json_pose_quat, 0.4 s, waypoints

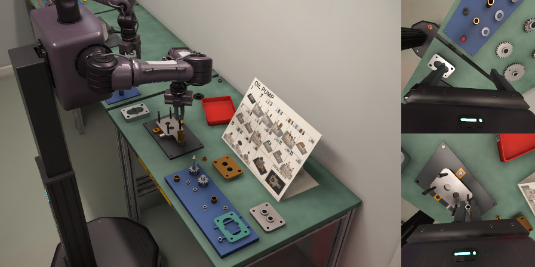R 422 -20 90, 0 0 -100, 80 -61 0, 12. L 370 354 171, 0 0 -100, 81 58 0, 110. Base. Camera -247 -1406 1256, 37 68 -63, 87 -49 0
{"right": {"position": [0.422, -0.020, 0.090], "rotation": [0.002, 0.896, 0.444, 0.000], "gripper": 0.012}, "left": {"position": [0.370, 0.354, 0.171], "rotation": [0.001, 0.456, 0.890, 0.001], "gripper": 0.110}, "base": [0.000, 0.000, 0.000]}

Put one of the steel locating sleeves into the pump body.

{"right": {"position": [0.422, -0.019, 0.079], "rotation": [0.002, 0.896, 0.444, 0.001], "gripper": 0.000}}
